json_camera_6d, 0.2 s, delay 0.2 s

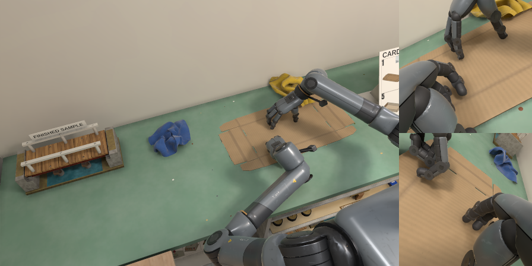R 346 -45 1313, 5 63 78, -97 20 -10, 88, tips 17 -6 124, 28 99 125, 6 99 124, -17 99 121. L 314 85 1220, 29 51 81, 34 73 -59, 29, tips 17 -15 108, 27 -78 109, 6 -44 75, -13 -40 67. Camera 1027, -7 -63 -77
{"right": {"position": [0.346, -0.045, 1.313], "rotation": [0.220, 0.750, -0.624, -0.974, 0.204, -0.098], "gripper": 0.088, "thumb": [0.017, -0.006, 0.124], "index": [0.028, 0.099, 0.125], "middle": [0.006, 0.099, 0.124], "ring": [-0.017, 0.099, 0.121]}, "left": {"position": [0.314, 0.085, 1.220], "rotation": [0.894, -0.446, -0.044, 0.338, 0.735, -0.588], "gripper": 0.029, "thumb": [0.017, -0.015, 0.108], "index": [0.027, -0.078, 0.109], "middle": [0.006, -0.044, 0.075], "ring": [-0.013, -0.040, 0.067]}}

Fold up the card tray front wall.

{"right": {"position": [0.348, -0.038, 1.323], "rotation": [0.216, 0.747, -0.628, -0.974, 0.207, -0.089], "gripper": 0.089, "thumb": [0.017, -0.006, 0.123], "index": [0.028, 0.099, 0.125], "middle": [0.006, 0.100, 0.125], "ring": [-0.017, 0.099, 0.121]}, "left": {"position": [0.314, 0.085, 1.221], "rotation": [0.894, -0.447, -0.044, 0.338, 0.734, -0.589], "gripper": 0.029, "thumb": [0.018, -0.015, 0.108], "index": [0.027, -0.078, 0.109], "middle": [0.006, -0.044, 0.075], "ring": [-0.013, -0.040, 0.067]}}
